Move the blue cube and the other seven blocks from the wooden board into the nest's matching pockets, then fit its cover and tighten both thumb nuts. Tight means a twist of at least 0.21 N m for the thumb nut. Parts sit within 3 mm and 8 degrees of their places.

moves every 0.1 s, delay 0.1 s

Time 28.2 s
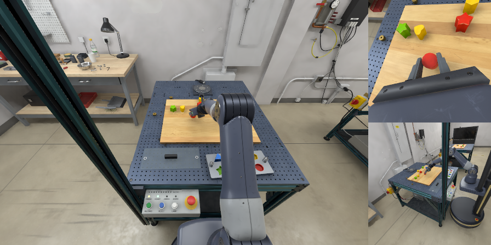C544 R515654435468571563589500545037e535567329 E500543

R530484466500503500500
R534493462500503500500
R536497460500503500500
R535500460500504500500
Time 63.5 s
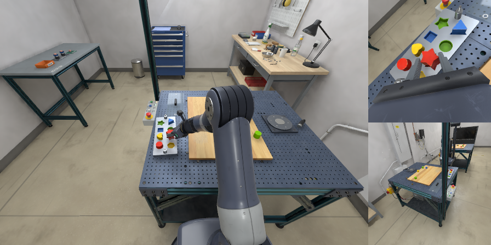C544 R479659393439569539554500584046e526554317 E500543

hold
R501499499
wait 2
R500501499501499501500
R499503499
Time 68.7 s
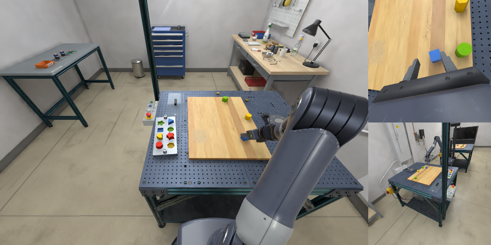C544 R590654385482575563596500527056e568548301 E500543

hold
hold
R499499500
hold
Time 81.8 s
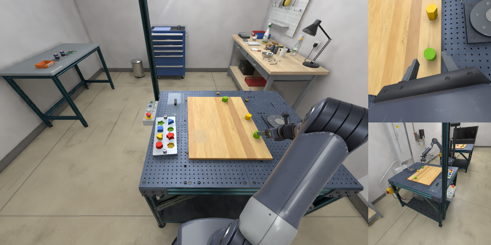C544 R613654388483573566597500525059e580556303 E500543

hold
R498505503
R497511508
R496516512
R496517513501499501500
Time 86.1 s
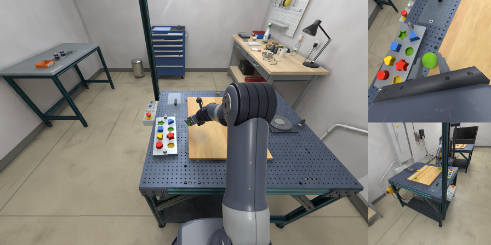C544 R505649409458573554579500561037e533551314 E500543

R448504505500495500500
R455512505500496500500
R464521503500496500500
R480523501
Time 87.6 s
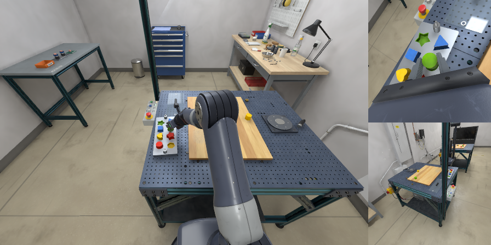C544 R477660412453573550573500568037e520561323 E500543

R501499499
hold
R501500498
R500502497
R500503496
R500503497
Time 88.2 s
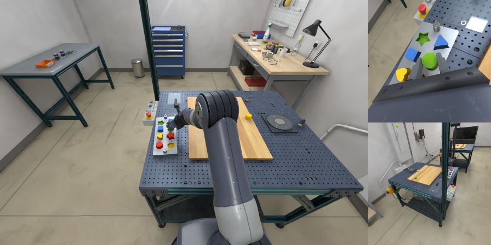C544 R477661412453573550573500568037e520561323 E500543

R501503499
R501504499
R501504499
R501504499
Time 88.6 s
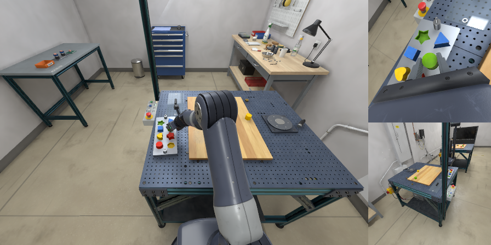C544 R477663411453573550573500568037e520562323 E500543

R501503499
R501503499
R500503499
R500503499
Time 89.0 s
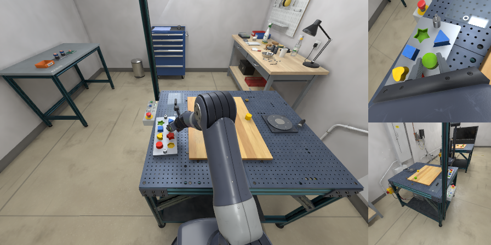C544 R477665411453573550573500568037e520563324 E500543

R501503499
hold
R501501499
hold
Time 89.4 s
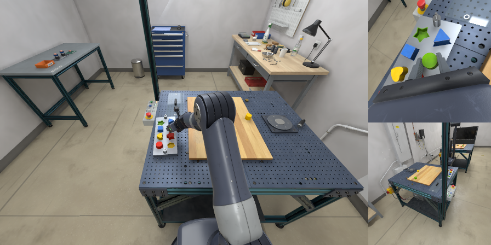C544 R477666411453573550573500568037e519563325 E500543

hold
R501499499500500500500
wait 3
R500499499500500500514
R500499499500500500509
hold
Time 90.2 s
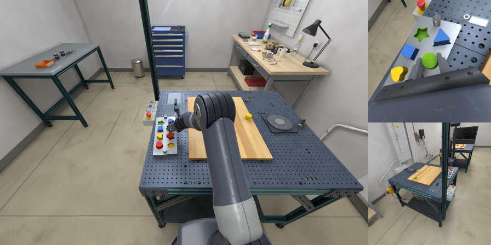C544 R477666411453573550573500568042e519563325 E500543

hold
R501497499
R502490499
R505481500500500500513
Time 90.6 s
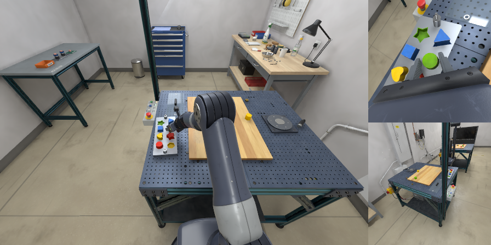C544 R477665411453573550573500568046e519563324 E500543

R516474502
R528472504500501501500
R542480506501502501500
R551490507501502501500
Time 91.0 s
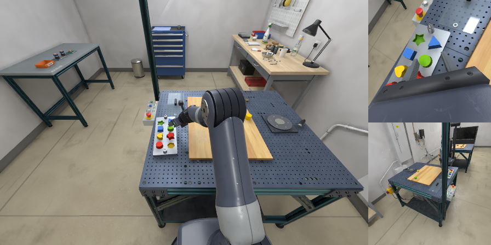C544 R485655412453572551574501568059e524558321 E500543

R555496508501502501500
R554498508501503501500
R555500509501503501500
R554500508501503501500
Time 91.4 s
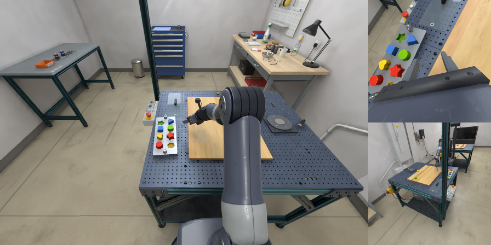C544 R509653416454571553576501565059e535557321 E500543

R554500508501504501500
R553499508502504501500
R554499508502504500500
R554499508502504500500
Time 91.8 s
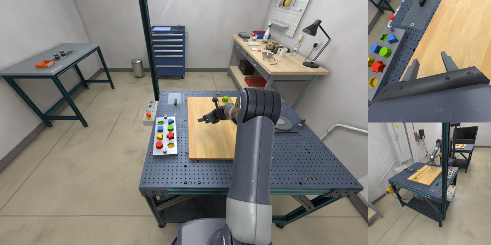C544 R532654420456569557580501561059e546559322 E500543

R554499508502504501500
R555500508501504501500
R555500508501504501500
R554499508502504501500
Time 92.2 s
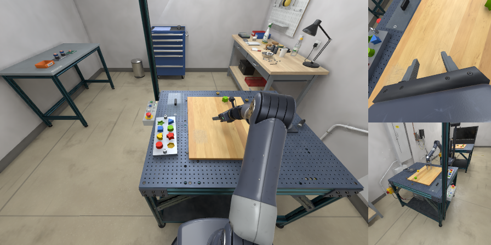C544 R556654424459568561583500556059e558563324 E500543

R553499508502504501500
R554500508502504501500
R553500508502504501500
R553500508502504500500
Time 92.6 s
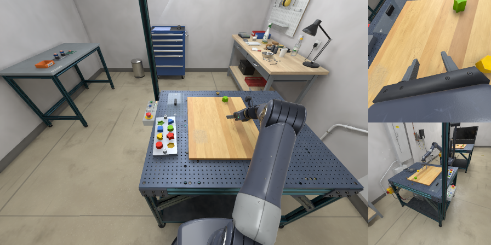C544 R580654427461565565586501551059e569571325 E500543

R554499508501503500500
R552499507501503500500
R548500506
R543499505501502501500
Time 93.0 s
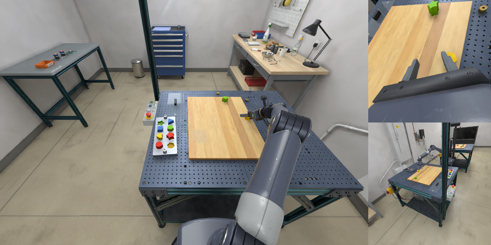C544 R603654431464564567588500547059e581582326 E500543

R532499504
R522499503501501500500
R511499501
hold
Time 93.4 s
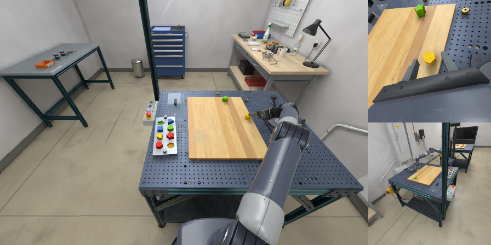C544 R616654433464563568589501546059e588595327 E500543

hold
hold
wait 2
R498499500
R497499500
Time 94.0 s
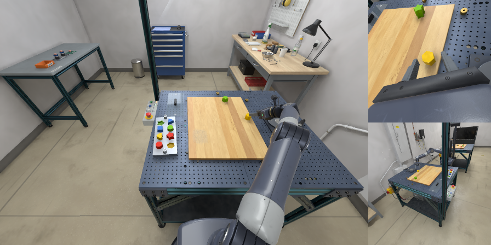C544 R616654433464563569589500546059e589596327 E500543

hold
hold
hold
R495507503
R490515507501500500500
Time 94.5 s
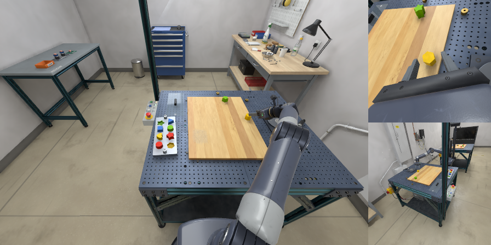C544 R616654433464563569589500546059e588596327 E500543

R489519509
R493516508
R496509504
hold
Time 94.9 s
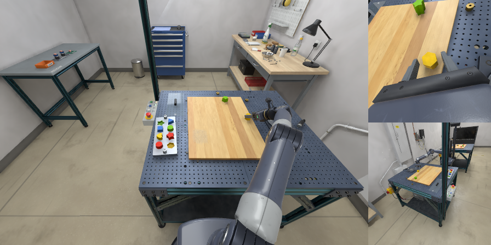C544 R612662437464563569589500546059e587601330 E500543

hold
R500499499500500500460
R500499499500500500460
R500499499500500500460
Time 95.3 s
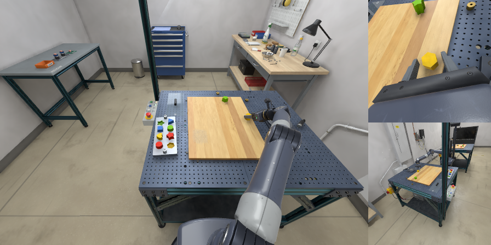C544 R612662437464563569589500546057e587602330 E500543

R500499499500500500460
R499499499500500500461
hold
hold
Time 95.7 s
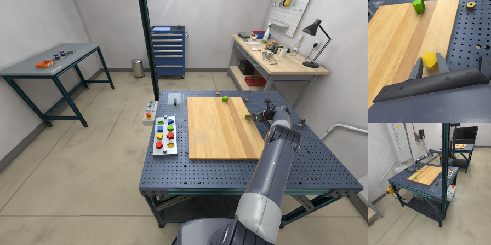C544 R612662437464563569589500546036e587602330 E500543

hold
R500489499
R498478499
R490469495500499499500
R480468491500497500500
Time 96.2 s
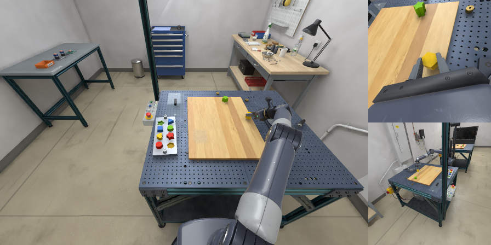C544 R612658437464563569589500546036e587599330 E500543

R467474485500495500500
R456485480500493500500
R451493478500492500500
R449497477500491500500
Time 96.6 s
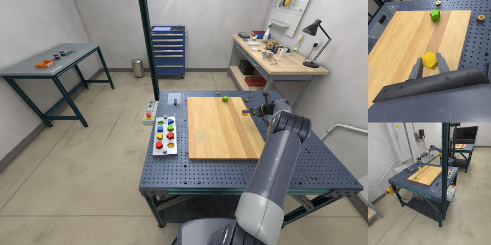C544 R598648432460563567586500551036e580581326 E500543

R449499477500491500500
R449499476500490500500
R449499476500489500500
R449499476499489500500
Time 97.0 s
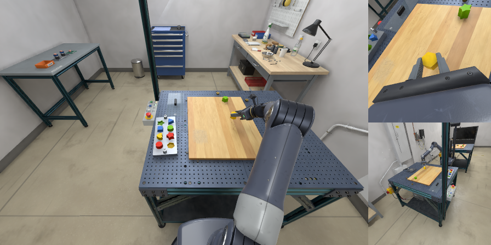C544 R576648422452563561578499562036e571568322 E500543

R450499476499489500500
R449499476500488501500
R449499476500488501500
R449500476500488500500
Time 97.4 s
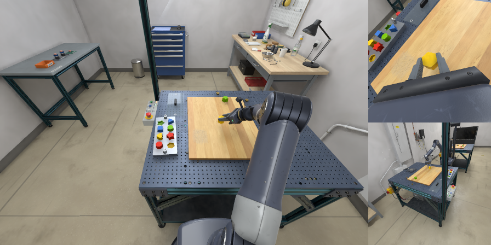C544 R554648412442563552567500575036e562560319 E500543

R450499476500488500500
R451499476500488500500
R450499475500488500500
R450499476500489500500
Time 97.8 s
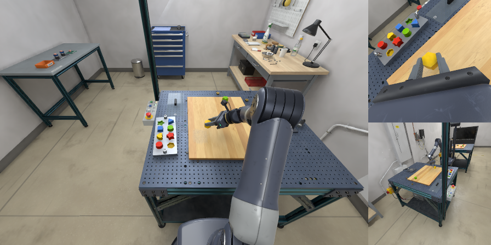C544 R531648402434563541552500585036e553555317 E500543

R451499476500489501500
R450499475500489501500
R450500475499490500500
R451499476500490500500
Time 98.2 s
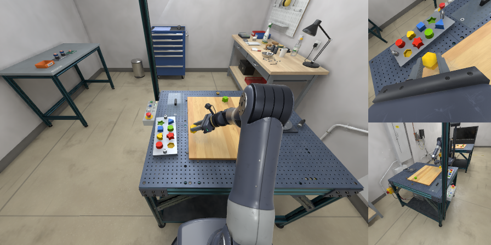C544 R509648391428563529537500593036e544552315 E500543

R451501476500491500500
R453505477500492500500
R459514480500493500500
R470521485500495501500
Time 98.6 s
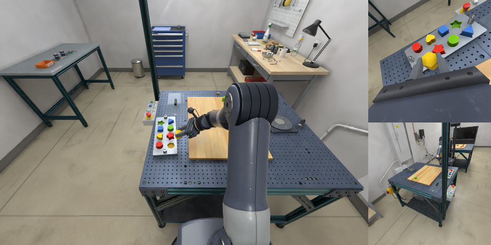C544 R488649381425563519524500597036e534550314 E500543

R483523491500496501500
R494520495
R500511498500499500500
hold
